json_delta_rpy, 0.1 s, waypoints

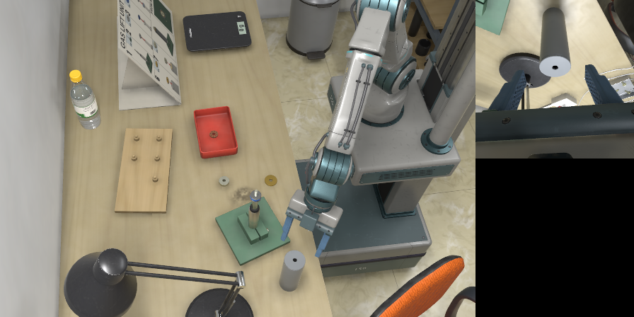R 387 462 186, 24 33 -91, -82 57 -1, 75. Camera 625 968 1341, -9 -54 -83, -99 13 2

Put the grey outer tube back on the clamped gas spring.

{"arm": {"position": {"x": 7.5, "y": 10.3, "z": -30.3}}}
